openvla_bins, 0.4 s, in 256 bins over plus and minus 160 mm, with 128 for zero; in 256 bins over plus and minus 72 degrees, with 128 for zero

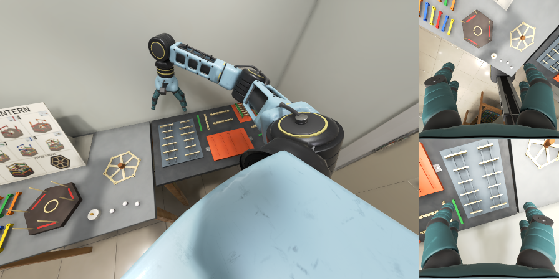R -174 -149 610, -11 65 75, -99 -4 -11, 112, tips 19 -66 131, 19 66 131, -19 66 131, -19 -66 131. L -520 73 249, 0 55 84, 69 -61 40, 112, tips 19 66 131, 19 -66 131, -19 -66 131, -19 66 131. Base. Head -47 57. Camera 1430, 0 -55 -84

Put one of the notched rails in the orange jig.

238 139 172 127 174 180 255 128 128 128 128 128 128 128 128 128 128 128 128 129 128 128 128 128 128 255 128 128 128 128 128 128 128 128 128 128 128 128 128 128 128 128 128
